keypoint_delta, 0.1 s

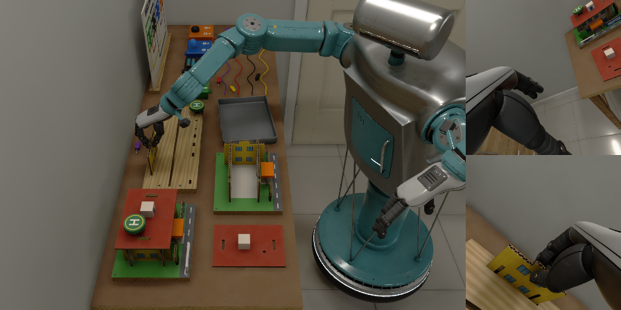R -247 884 956, -8 100 0, -100 -8 1, 1, tips 16 38 124, 22 54 125, 4 55 125. L 326 689 525, 0 100 0, 92 0 39, 96, tips 15 12 123, 21 -106 124, 4 -106 125. Base. Camera 981, 0 70 71, 100 1 0

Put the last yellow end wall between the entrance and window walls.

R503465499494500500503501500t501515495i499489495m500495497 L500500500 B500500500
